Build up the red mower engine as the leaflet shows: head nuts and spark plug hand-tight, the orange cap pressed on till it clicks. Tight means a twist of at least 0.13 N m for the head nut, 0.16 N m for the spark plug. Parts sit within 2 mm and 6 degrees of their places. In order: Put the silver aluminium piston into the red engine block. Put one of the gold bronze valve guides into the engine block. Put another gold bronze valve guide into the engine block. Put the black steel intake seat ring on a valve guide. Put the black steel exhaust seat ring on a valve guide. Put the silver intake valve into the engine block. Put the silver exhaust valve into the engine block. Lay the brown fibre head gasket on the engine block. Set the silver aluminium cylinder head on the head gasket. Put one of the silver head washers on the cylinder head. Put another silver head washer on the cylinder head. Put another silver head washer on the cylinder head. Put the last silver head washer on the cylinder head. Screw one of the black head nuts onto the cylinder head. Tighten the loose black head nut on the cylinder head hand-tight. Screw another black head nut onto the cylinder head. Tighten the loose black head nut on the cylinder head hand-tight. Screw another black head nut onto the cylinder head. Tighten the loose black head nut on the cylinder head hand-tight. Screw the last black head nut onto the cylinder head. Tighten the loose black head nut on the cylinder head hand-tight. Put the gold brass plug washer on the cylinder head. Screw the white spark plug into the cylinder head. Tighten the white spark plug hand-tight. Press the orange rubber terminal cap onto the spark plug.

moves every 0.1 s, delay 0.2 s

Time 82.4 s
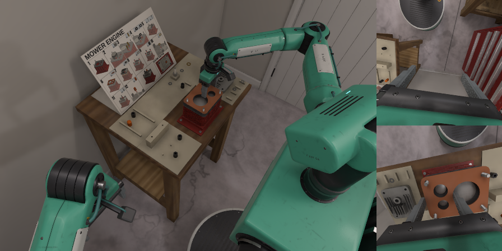C556 R531711435500600500440500420066e623652451 L455662292500600500442500418110e446636204

R501502499500500500514
R501500500500500500508
hold
hold
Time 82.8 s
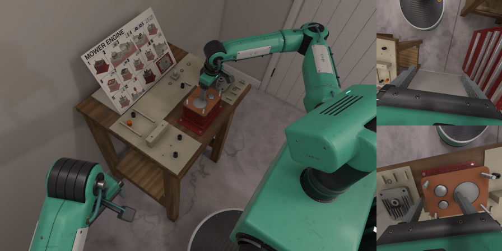C556 R531714435500600500440500420079e622653451 L455662292500600500442500418110e446636204

hold
hold
R501493499
R501486500500502500500
R502483505500512500500
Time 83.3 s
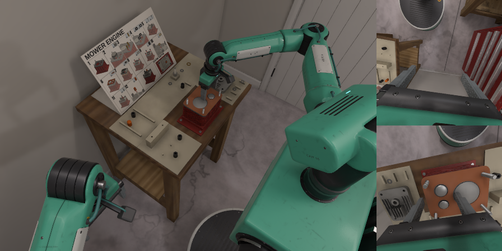C556 R531714435500600500440500420074e623653451 L455662292500600500442500418110e446636204

R505483511500523500482
R507485517500534500500e507495499
R508487521500543500500e508494498
R508491522500546500500e507496498
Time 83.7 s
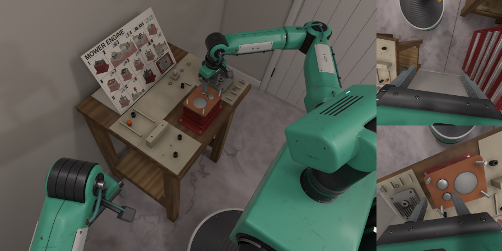C556 R531708438500600500427500432059e624652451 L455662292500600500442500418110e446636204

R508497522500547500500e506500499
R507503522500546500500e506502498
R508508522500546500500e505502499
R508511522501546500500e504503499
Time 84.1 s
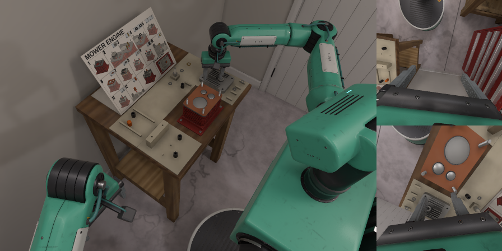C556 R535704449500600500400500502056e628650450 L455662292500600500442500418110e446635204

R508513522501546500500e504503499
R508515522500546500500
R508514521500545500500
R508514521500546500500
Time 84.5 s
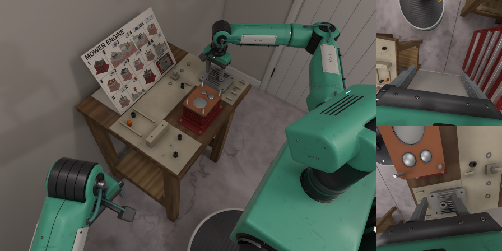C556 R538710459500600500426500567056e631651449 L455662292500600500442500418110e446636204

R507514522501546500500
R508515522501546500500
R508514521500545500500e500502500
R507513521500544500500e497500501
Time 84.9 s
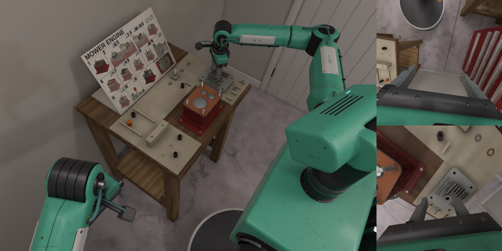C556 R541716468500600500479500598056e632654449 L455662292500600500442500418110e446636204

R507513520501542500500
R505514514501531500500
R504514508500519500500
R502508503500509500500
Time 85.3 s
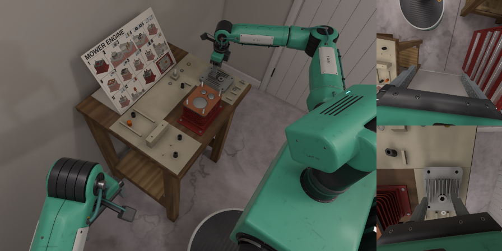C556 R544724479500600500550500587056e632655449 L455662292500600500442500418110e446636204

hold
hold
hold
hold
R500504499
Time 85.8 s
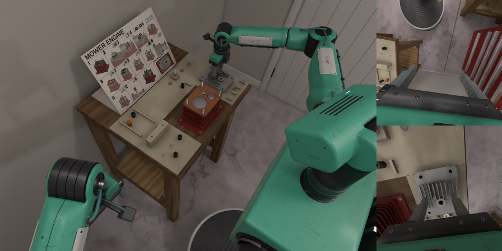C556 R545727480500600500560500580056e631656449 L455662292500600500442500418110e446636204

R500510499
R501514499
R501514500
R501510499
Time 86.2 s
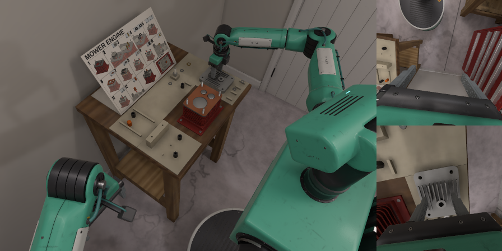C556 R545730480500600500560500580056e631656449 L455662292500600500442500418110e446636204

R500504499
hold
hold
R501499499501500500460
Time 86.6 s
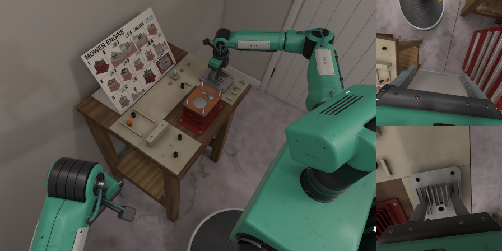C556 R545734480500600500560500580056e630658449 L455662292500600499442500418110e446636204

R501499499501500500460
R501499499500500501460
R500499499500500501490
R500499499500500500490
R500499499500500500490
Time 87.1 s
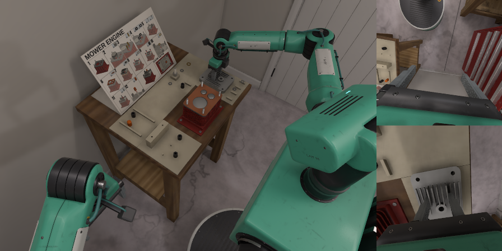C556 R545734480500600500560500580043e630658449 L455662292500600500442500418110e446636204

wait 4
R501493499
R500485498500499500500
R497472494500494501500
R493462488500488501500
R489452480500482500500
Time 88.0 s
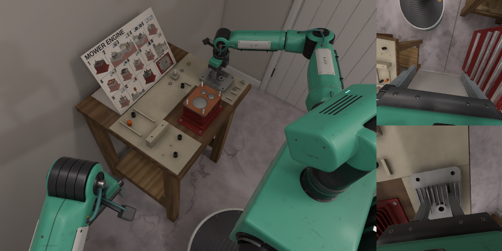C556 R545733480501600500559500580043e631657449 L455662292500600499442500418110e446636204

R486449475500477500500e492487503
R485449474500474500500e491487502
R484450473500473500500e487489503
R483457470500470500500e486489503
